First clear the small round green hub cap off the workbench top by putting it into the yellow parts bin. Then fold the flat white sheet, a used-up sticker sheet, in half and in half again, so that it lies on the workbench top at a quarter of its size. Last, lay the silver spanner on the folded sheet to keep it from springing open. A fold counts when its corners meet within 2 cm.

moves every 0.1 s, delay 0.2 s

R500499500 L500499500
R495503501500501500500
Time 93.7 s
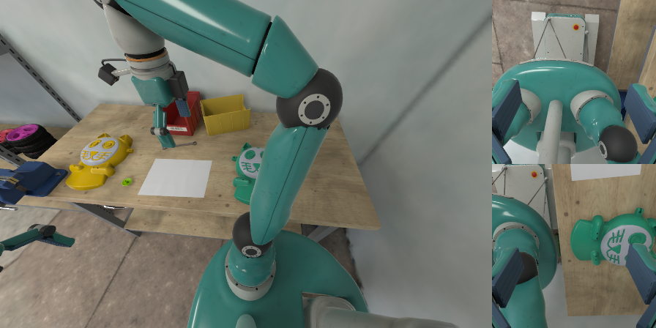C552 R462561325500600500509500600096e525532306 L426571252500600500509500600096e467532196

R488510503500502500494
R477519504500504500500
R468527506500506500494
R463531507500506500500
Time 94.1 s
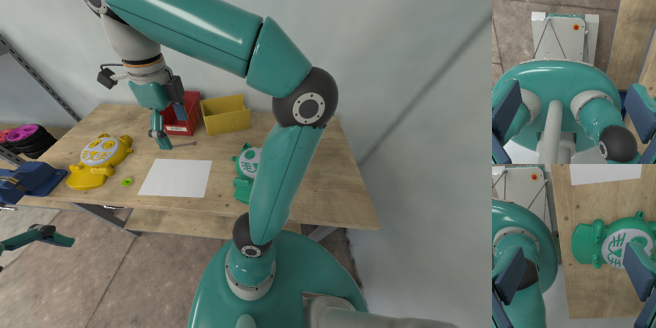C552 R458565326500600500511500599090e523532306 L426571252500600500509500600096e467532196

R462532507500506500496
R462531507500506501500
R462531507500506501496
R462531507501507501500
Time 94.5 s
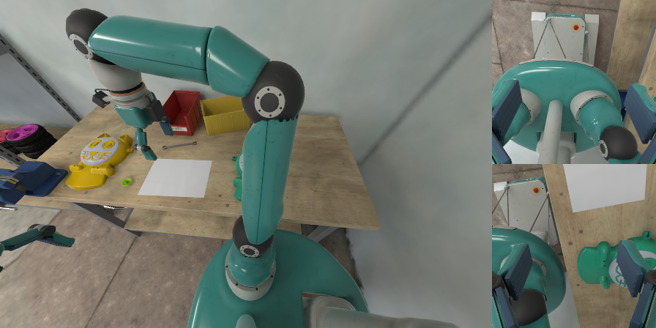C552 R442579328501600500521500598082e511531308 L426571252500600500509500600096e467532196

R462532508501507501496
R462531508500506501500
R462531507500506501496
R461531507500507501500
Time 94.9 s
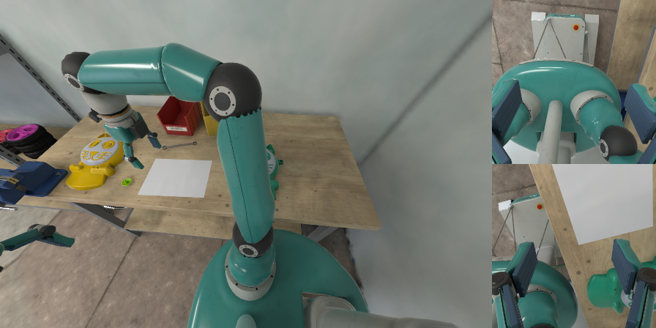C552 R425593332501600500530500595073e496533312 L426571252500600500509500600096e467532196

R461531507501507501496
R462532507501506501500
R462532507500506501496
R462531508500507501500
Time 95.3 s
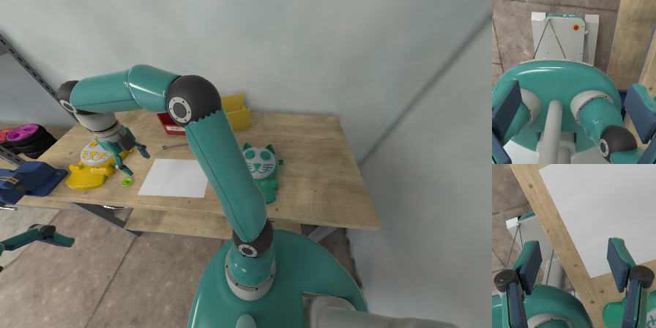C552 R408607335501600500540500592065e479539316 L426571252500600500509500600096e467532196

R462531508500507501500
R462532507501505501500
R463533507501503501500
R468529506500502501500
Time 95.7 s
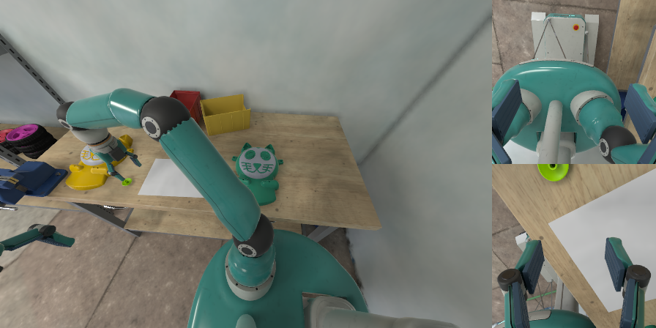C552 R392622338501600499548500588061e461550318 L426571252500600500509500600096e467532196

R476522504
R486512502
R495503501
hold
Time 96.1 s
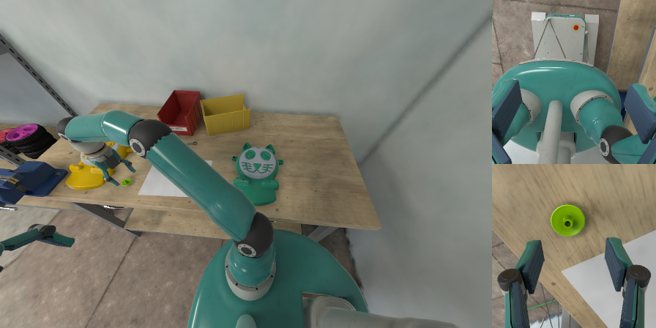C552 R379634340501600499550500586061e448564319 L426571252500600500509500600096e467532196

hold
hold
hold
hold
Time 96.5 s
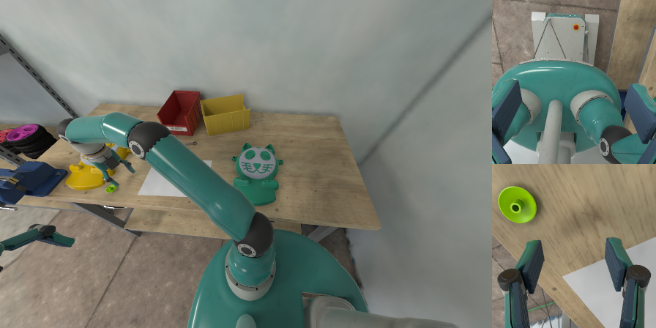C552 R378635341500600500550500586061e446565319 L426571252500600500509500600096e467532196

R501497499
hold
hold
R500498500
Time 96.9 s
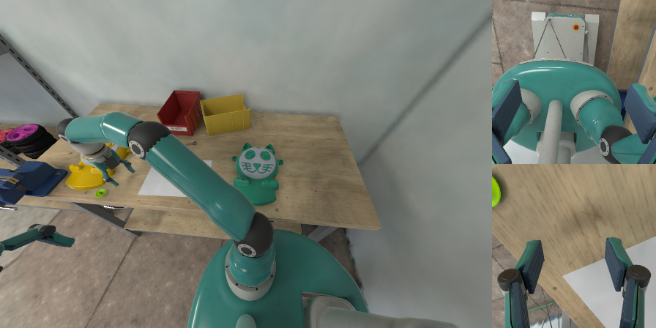C552 R379634340500600500550500586061e446565319 L426571252500600500509500600096e467533196

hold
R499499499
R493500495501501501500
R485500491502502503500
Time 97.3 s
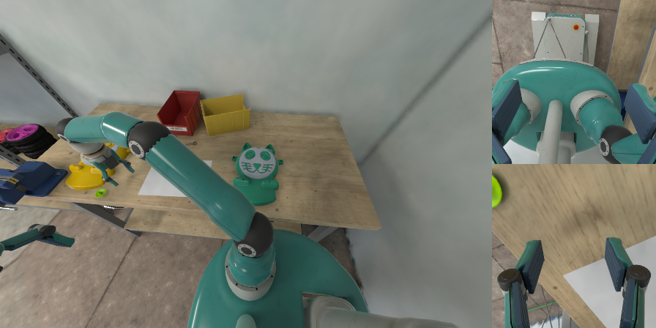C552 R378634340500600500550500586061e446565319 L426571252500600500509500600096e467532196

R476500486503503505500
R469501482504503506500
R466501481504504506500
R468501481503504505500
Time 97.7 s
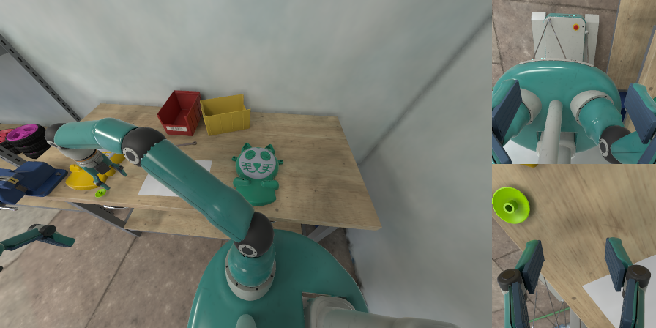C552 R370635336495600503553500585061e443567316 L426571252500600500509500600096e467532196

R475501485503503504500
R483500490503502504500
R491499495
hold
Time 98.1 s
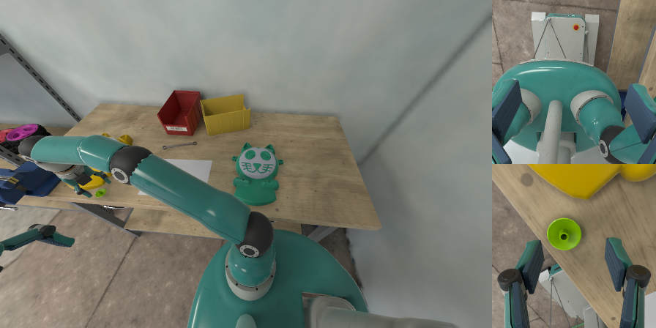C552 R358636328489599508557499582061e435575309 L426571252500600500509500600096e467532196

hold
hold
hold
hold
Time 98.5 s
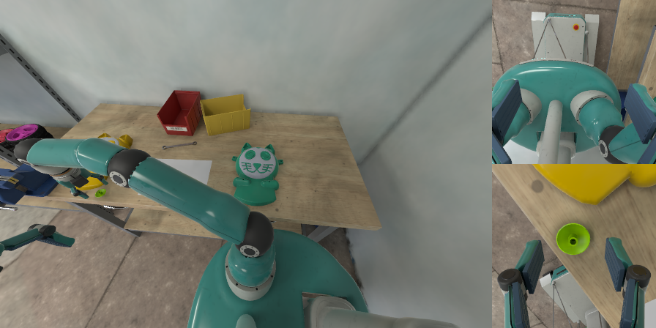C552 R356636328487599509558500582061e434576308 L426571252500600500509500600096e467532196

hold
hold
R501499500
R500501500
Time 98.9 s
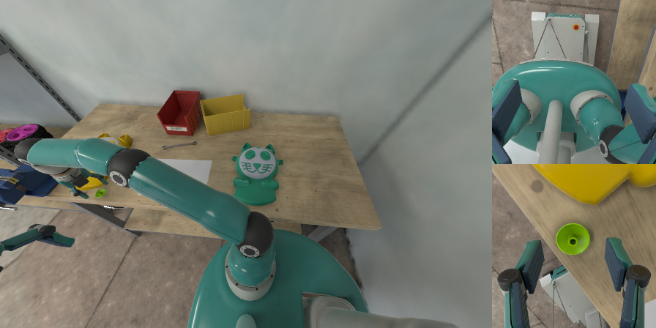C552 R356636328487599509558500582061e434576308 L426571252500600500509500600096e467532196

R499503501
R499504501
R499504500
R499504500
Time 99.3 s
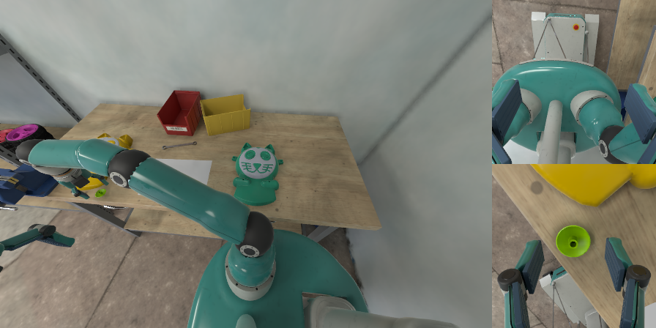C552 R356637328487599509558500582061e434577308 L426571252500600500509500600096e467532196

R499504500
R500504501
R501504500
R501504500
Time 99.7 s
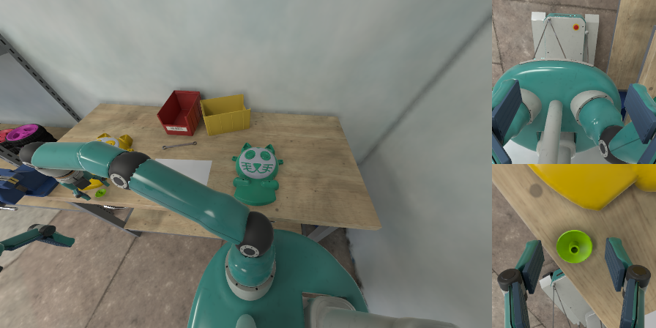C552 R355639328487599509558500582061e433579308 L426571252500600500509500600096e467532196

R500504500
R501504500
R501504500
R500504500
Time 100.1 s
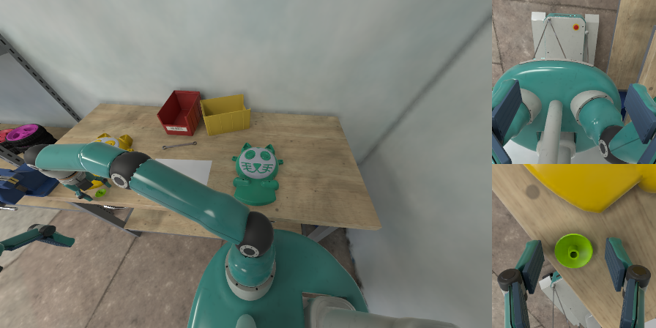C552 R355642328487599509558500582061e433579308 L426571252500600500509500600096e467532196

R500504499
R500504499
R501506500500500500497
R500499500500500500508
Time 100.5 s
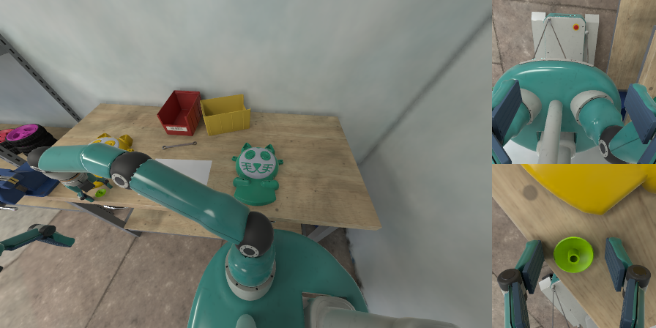C552 R355644328487599510558500582061e433579309 L426571252500600500509500600096e467533196

hold
hold
hold
hold
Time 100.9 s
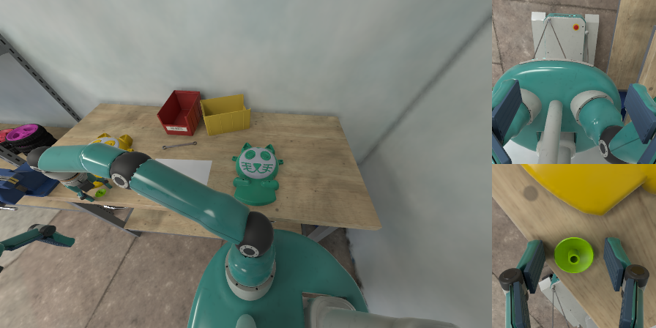C552 R355644328487599510558500582059e433579308 L426571252500600500509500600096e467532196

hold
R501498499499500500500
R501498499499500500490
R501498500500500500468
